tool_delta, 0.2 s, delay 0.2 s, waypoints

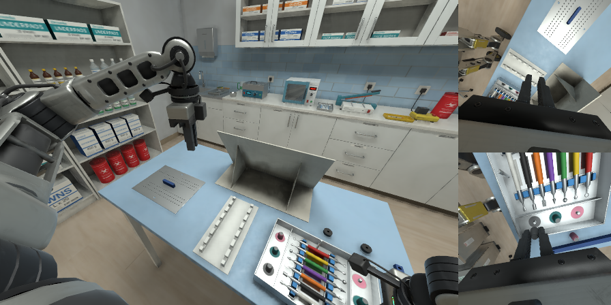R 302 463 64, 0 100 0, 54 0 84, 17. L -103 216 369, 0 100 0, 12 0 99, 14. Base. Camera 536, 0 55 83, 100 0 0

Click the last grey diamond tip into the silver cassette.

R500500509500500500494 L500500500500500501500 B500500500
